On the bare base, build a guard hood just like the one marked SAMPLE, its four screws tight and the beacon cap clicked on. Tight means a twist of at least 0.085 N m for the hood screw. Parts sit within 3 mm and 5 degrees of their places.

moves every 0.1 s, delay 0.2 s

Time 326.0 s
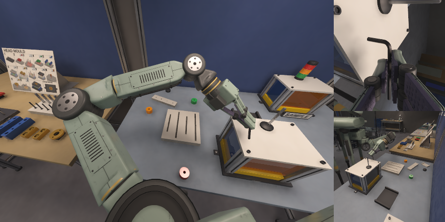C545 R563568308572549451543413475005e433554308

R503508511500480500500e497474474
R501507506500490499500e498494491
R501504502e499503500
Re500502501
hold
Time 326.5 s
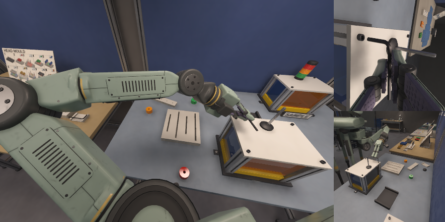C545 R566570317587549497549413503005e427538291

hold
hold
R498502499499499500500
R496505499499498499500
R498505500
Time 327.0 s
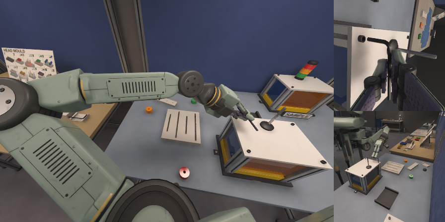C545 R566570317587549497549413503005e427538291

R501502501500499500500
R502501500500498501500e502495499
R502501499500497500500e501496498
R501501499500501499500e498513508
R499502500500506500500e497525517
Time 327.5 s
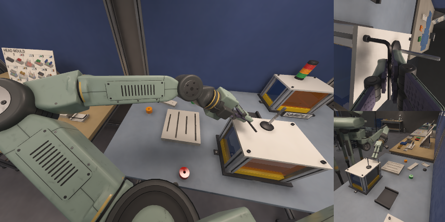C545 R566571316587549500549413505005e426537290

R499503500
R500503499499499500500
hold
hold
hold
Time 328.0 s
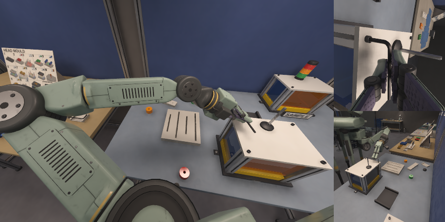C545 R566572316588548498548412504005e425542293

R497501500500508501500
R495501501500516502500
R494501502499520501500
R495501502500520500500
R495501502500520500500
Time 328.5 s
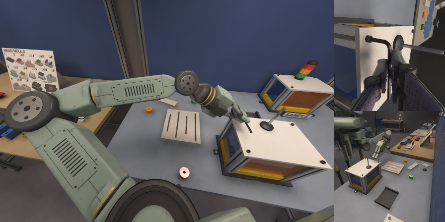C545 R565572317586549489549413498005e425550298

R495501502500520501500
R495501502500520501500
R495501502500519500500
R497501501500513500500
R498501500
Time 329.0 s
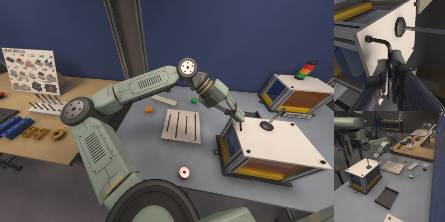C545 R562572318575549456545413480005e433566313

R499500499500498501500
R500500498500494501500
R500497498500494500500
R499494499
R499490500
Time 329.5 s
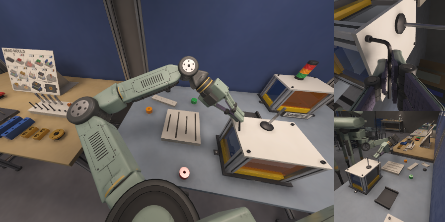C545 R562573318575549455545413479005e436567315

R500490500
R501494500
hold
hold
hold
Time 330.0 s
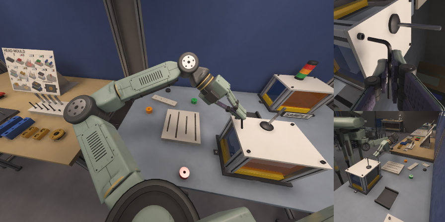C545 R562569318575549456545413479005e435565314

R513499488500496501500
R527498475500492501500
R538498464500489500500
R542498459500488500500
R543498457500487500500
R543498457500487500500e527439489
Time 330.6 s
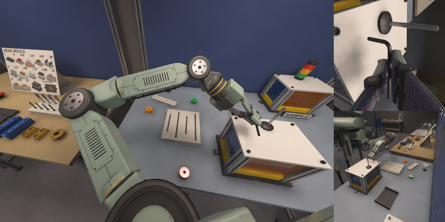C545 R572568309579550463548413484005e437556314

R535498465500489499500e528452491
R528499473499491499500e526459489
R524500478499493499500e525471495
R523500479500494500500e527487507
R523499477500493500500e530497515
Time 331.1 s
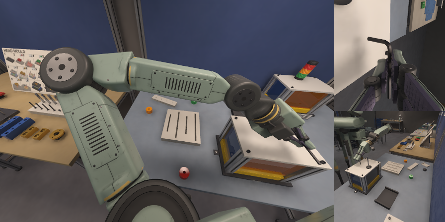C545 R592568290584550480550414494005e451528309

R523499477500493500500e534499517
R523498477500493499500e538499516
R521502480500493499500e537501515
R517507484499494500500e534506515
R510506491e523510513
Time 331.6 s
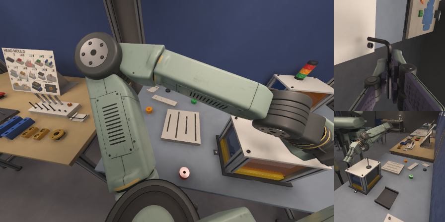C545 R605568278586551490551414500005e468525316

R504503497500499500500e511511510
Re504508506
hold
hold
hold
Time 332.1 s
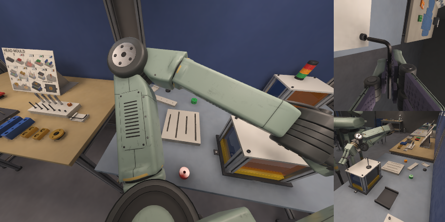C545 R610570274586551495551414504005e479529321

R499502500500499499500e501507504
R499504500e503513509
R500504500500499499500e504514510
R501503500e506511508
R502502499500498500500e509509506
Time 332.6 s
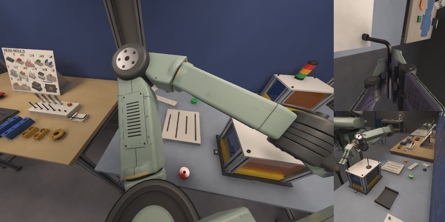C545 R609571274587550495550413504005e479532323

R503502499500496500500e511508507
R501501499500501500500e506517510
R499502500500507500500e499527513
R499503500499505500500e501524510
R500503500499499500500e506514506
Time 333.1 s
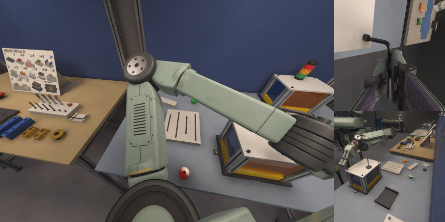C545 R610572274587550496550413504005e483538328

R501501499500497500500e507506503
Re503502501
hold
hold
R498501500499508500500e493518506
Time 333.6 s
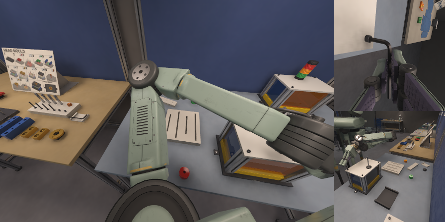C545 R610572274587549496549413504005e484545331

R495502501499516500500
R494502501499520500500e485531507
R495501501500520501500e492533508
R495501502500520501500
R496501502500520500500
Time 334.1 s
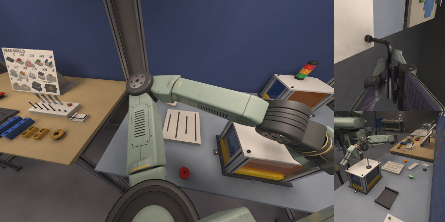C545 R608572275584549477549413493005e480554333

R496501502500520500500
R496501502500520500500
R497501502500514500500
hold
R500501499501498500500
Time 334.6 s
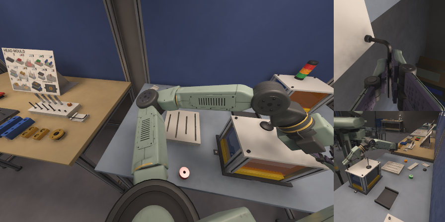C545 R606572276571549449544413477005e483574337

R500500498501493500500
R501497499500494500500
R501494499
R500491500
R500491501
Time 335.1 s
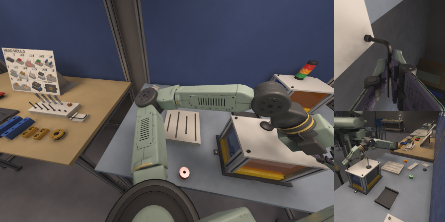C545 R606572276573549453545413479005e483573337

R500494501500499500500
hold
hold
R500491500
R500483500
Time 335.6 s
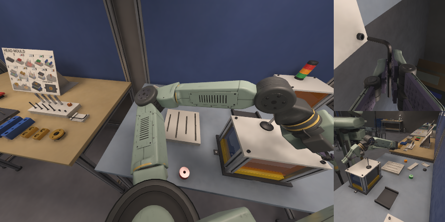C545 R606569276574549453545413479005e483571337

R500487500
R500495500
hold
hold
hold
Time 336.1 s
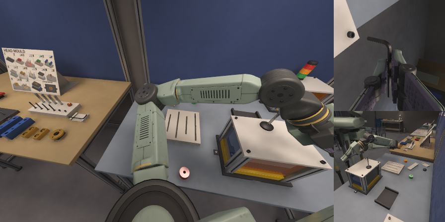C545 R606564276573549453545413479005e484568336

B502506500
B507515500
R498499500 B511523500
B512526500
B510523500
B506514500
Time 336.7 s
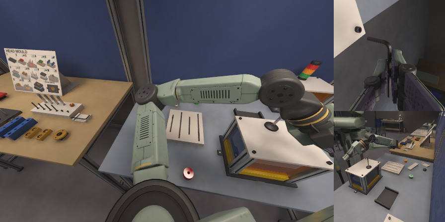C545 R606564276573549453545413479005e484568336

hold
hold
hold
hold
hold
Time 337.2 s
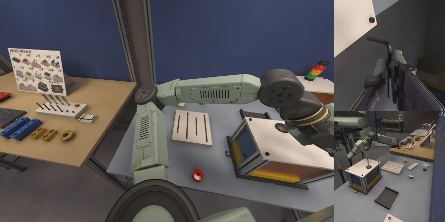C545 R606564276574549454545413479005e483568336

hold
B500500499
B501504490
B504509473
B506515456
B508519445
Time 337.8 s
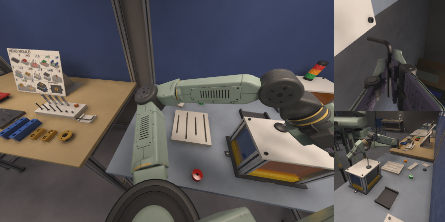C545 R606564276574549453545413479005e483568336

B508520442
B507517450
B505513463
B502506483
hold
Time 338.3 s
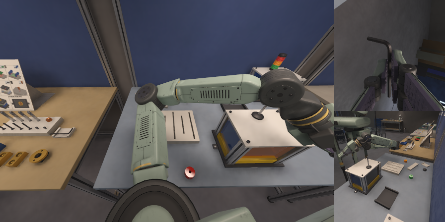C545 R606564276574549454545413479005e484568336

hold
hold
hold
hold
B500499503
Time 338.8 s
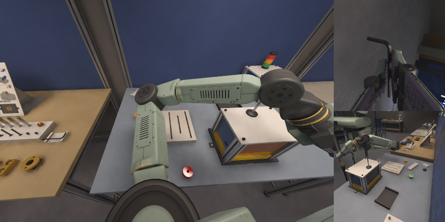C545 R606564276574549453545413479005e484568336

B498495515
B497489533
B496484548
B495481557
B495481555
B495484547
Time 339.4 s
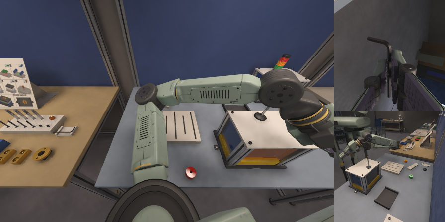C545 R606564276574549454545413479005e483568337

B497490531
hold
hold
hold
hold
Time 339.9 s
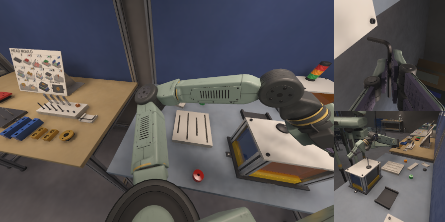C545 R606564276574549453545413479005e483568337

hold
R501500500501500500500
R504498499508502498500
R508497497517505495500
R512495496527508493500
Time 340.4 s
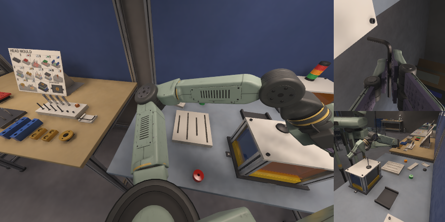C545 R606564276574550454545413478005e484568336

R516494497535511492500
R518493498542515492500
R519493499545518494500
R519493502545519496500e530465487
R519493505545520498500e537479489
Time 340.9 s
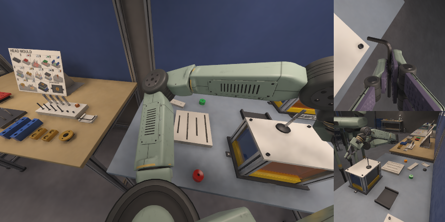C545 R613562274573561470527433431005e493553334

R519494507545522501500e545494492
R519494508545523504500e547497490
R518496510544523507500e546499488
R517496512543524510500e543497486
R517498514540524513500e538496485
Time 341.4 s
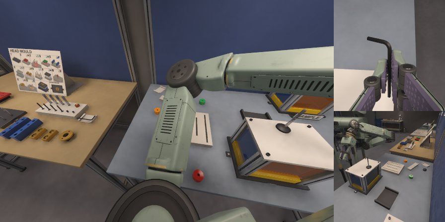C545 R624558278567575502485516403005e513543329

R517498516541526516500e535495483
R515499517539526518500e529492482
R514499518537526521500e521484480
R513501518535526524500e517479478
R512501519534526526500e520486479
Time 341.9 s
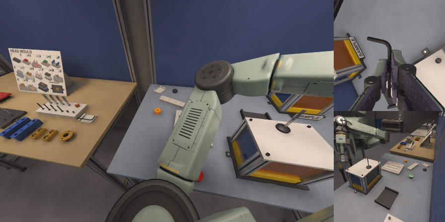C545 R633557286553579531436561453005e533541320

R510501520532526528500e521494482
R509503520531526531500e519492480
R508505520529525534500e517488478
R506505520527524536500e516489478
R505506521524523538500
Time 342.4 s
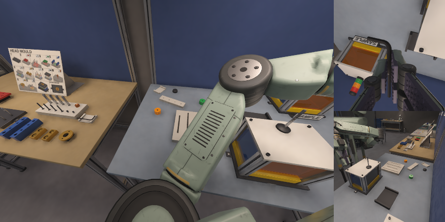C545 R638557295535576555407531517005e544534309

R504507521521521539500
R501508520519520541500
R500509519517519542500
R498510518514517541500
R497510515511514538500
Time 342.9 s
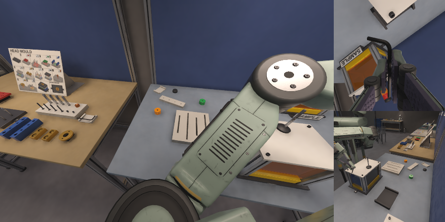C545 R640561307509563577434446552005e552530298

R497509511508511531500
R498508508505507523500
R499510504503503512500
R500513501
R500511499500501500500
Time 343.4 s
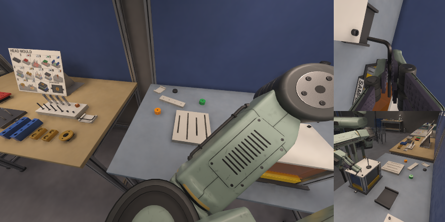C545 R639565314493550586485414549005e558532292

R500506500
hold
hold
hold
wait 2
R499499499
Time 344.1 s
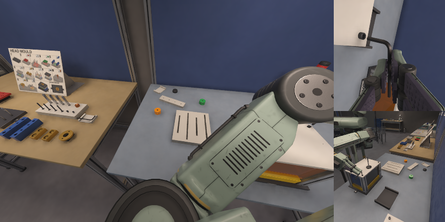C545 R639569313494550586487414549005e559533293

hold
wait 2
R500504500500500501500
R499507500501499501500
R499506501
R500503501
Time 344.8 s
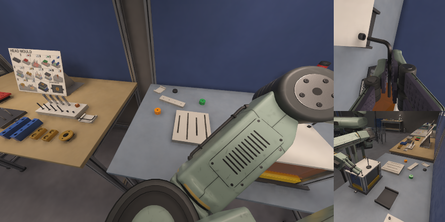C545 R639570313493550586487414549005e559533293

R501501502499498500500
R501501502499497500500
R500502500500502500500
R499502499501507500500
R499501499500504500500
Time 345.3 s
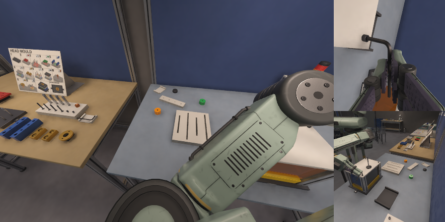C545 R639571314490550586486414549005e560535292

R500502501500498500500
R500502501500496501500
hold
R499500500500500500500
hold
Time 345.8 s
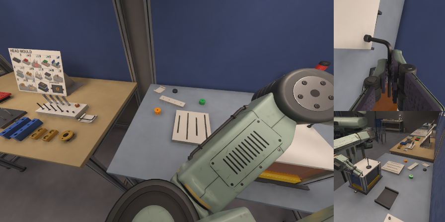C545 R639572314493549587488413548005e559534293

hold
R499500498499508500500
R498500496499516500500
R497500495500519500500e475491522
R497500495500519501500e478501526
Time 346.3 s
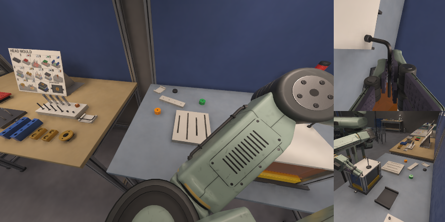C545 R639572313497550587489414549005e557533294

R497500495499519502500e477505527
R496500495499520501500e476508528
R496500496500519501500e475510527
R496500496500518501500e477515527
R497499498500512501500e484512519
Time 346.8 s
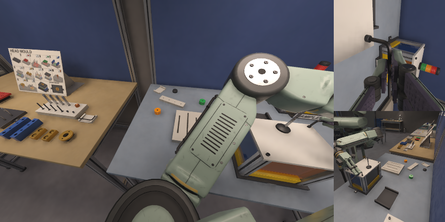C545 R638572310528550582507414550005e544533308

hold
R499499501500497501500
R499498503500493501500
R499496502501494501500
R499493502
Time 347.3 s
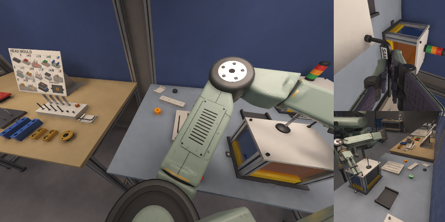C545 R637572309541550576515414549005e539537315

R499491501
R501491500
R501494500
hold
hold
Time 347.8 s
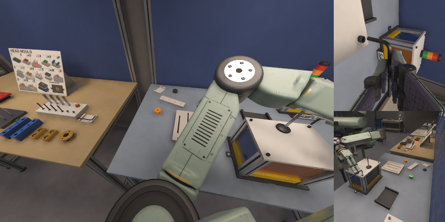C545 R637569310536550579514414549005e540536313

R500500500
R498500502499498499500
R488499512496489496500
R476498524493480493500
R466498537491471491500e492507509
R460498546489465489500e491510512
